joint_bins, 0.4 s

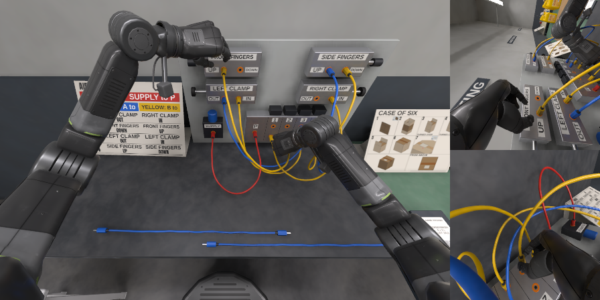R joints 36 34 -32 99 42 -77 -81, 551 -236 101, 67 -37 -65, -2 86 -51, 3, tips 14 34 125, 16 58 126, 6 45 63, -11 43 55, -22 42 50. L joints 67 22 -35 95 64 -62 -46, 586 19 406, 73 -23 -64, 0 94 -34, 14, tips 15 -26 124, 15 -67 126, 6 -44 74, -10 -41 66, -22 -40 59. Torso joints 379. Base. Head 0 48. Camera 72 -1 619, 67 0 -75, 0 -100 0

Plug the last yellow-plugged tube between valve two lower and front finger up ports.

138 121 125 96 132 142 110 0 128 128 128 128 128 128 128 128 128 128 128 128 128 128 128 128 128 128 128 128 128 128 38 128 128 128 128 128 128 128 128 128 128 128 128 128 128 128 128 128 128 128 128 128
